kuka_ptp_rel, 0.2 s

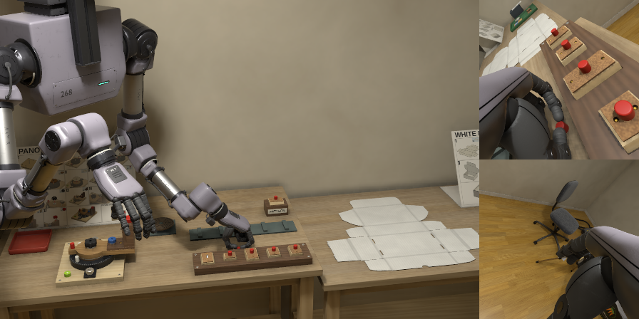R joints 19 17 123 -164 104 -171, 488 -203 1243, 0 0 -100, 100 0 0, 96, tips 15 -12 123, 26 105 124, 5 106 125, -16 106 122, -40 102 103. L joints -18 1 78 -42 -42 77, 316 347 849, 0 0 -100, -66 -75 0, 1, tips 16 -34 107, 22 -56 109, 5 -43 71, -11 -40 63, -27 -38 57. Torso joints 783. Base. Camera 1451 -933 1879, -61 69 -38, 76 65 -2

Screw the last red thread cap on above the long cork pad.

L: PTP_REL {A1 -1.27, A2 -0.08, A3 4.74, A4 2.69, A5 -2.52, A6 -3.66}
L: GRIP(0.0)
L: SET_index({index_x 0.0, index_y 1.1, index_z 0.4})
L: SET_middle({middle_x 0.0, middle_y -0.1, middle_z -2.8})
L: SET_ring({ring_x 0.0, ring_y 0.0, ring_z -1.8})
L: SET_little({little_x -0.1, little_y 0.0, little_z -1.4})
